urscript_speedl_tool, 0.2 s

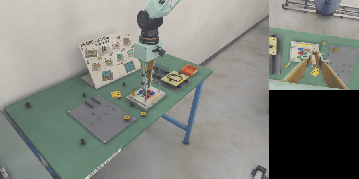R 68 562 850, 0 100 0, -68 0 -74, 14. Base. Camera 710, 1 57 82, 100 -1 0

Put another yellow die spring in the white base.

speedl(in_tool([0.003, 0.003, 0.038, 0.00, 0.00, 0.00]), a=5)
rq_move(241)
set_base([0.000, 0.000, 0.00])
